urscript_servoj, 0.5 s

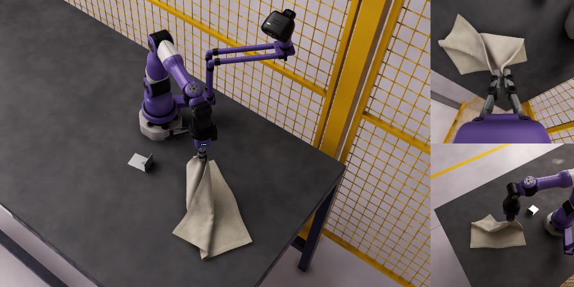R joints -21 8 94 0 78 -73, 287 108 195, 0 0 -100, -100 -7 0, 4. Camera 1230 -2 1537, -59 9 -80, 13 99 2
servoj([-0.3620, 0.1452, 1.6410, 0.0045, 1.3586, -1.2786])
rq_move(242)

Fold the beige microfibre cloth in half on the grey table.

servoj([-0.3799, 0.0782, 2.0863, -0.0031, 0.9775, -0.9095])
rq_move(255)
